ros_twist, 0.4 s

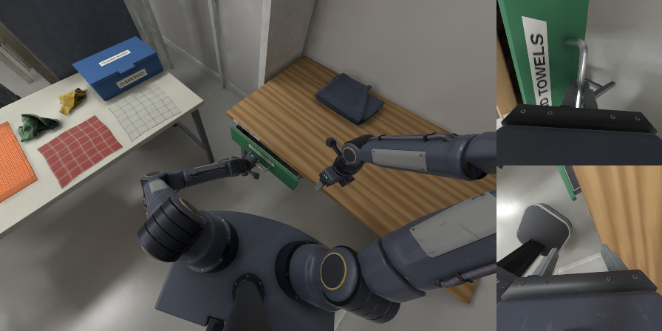R 363 -196 952, 0 0 -100, 64 -77 0, 80. L 518 102 689, 60 -35 -72, -62 35 -70, 12. Base. Head 15 62. Camera 35 17 1584, 45 12 -88, 26 -97 0

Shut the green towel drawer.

right_twist: {linear: {x: 0.000, y: 0.000, z: 0.000}, angular: {x: 0.00, y: 0.00, z: 0.00}}
right_gripper: {position: 0.080}
left_twist: {linear: {x: 0.044, y: -0.024, z: -0.002}, angular: {x: 0.00, y: 0.00, z: 0.00}}
left_gripper: {position: 0.008}
cmd_vel: {linear: {x: 0.000, y: 0.000}, angular: {z: 0.000}}
head: {pan: 0.00, tilt: 0.00}
